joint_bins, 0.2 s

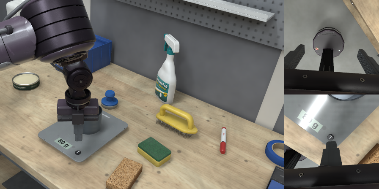R joints 0 112 -29 105 -58 15 103, 341 -532 982, -1 0 -100, 0 -100 0, 0. L joints 143 4 -111 83 -84 54 161, 445 -15 1284, 0 0 -100, 0 -100 0, 110. Torso joints 804. Camera -356 -544 1573, 83 -20 -53, -17 -98 10

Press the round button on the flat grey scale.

124 124 130 126 129 125 127 0 128 128 128 128 128 128 128 255 128
